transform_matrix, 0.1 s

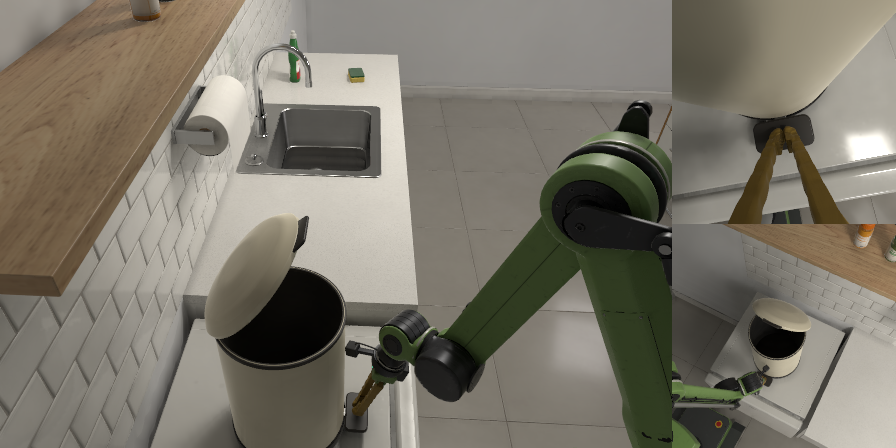R 524 -301 52, 31 0 -95, 0 -100 0, 0. Camera 536 371 1097, 5 -78 -63, -100 -6 0
matrix: 0.951 0.003 0.309 0.524 0.003 -1.000 0.001 -0.301 0.309 0.000 -0.951 0.052; gripper: 0.000

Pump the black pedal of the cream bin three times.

matrix: 0.951 0.003 0.310 0.525 0.003 -1.000 0.000 -0.301 0.310 0.001 -0.951 0.057
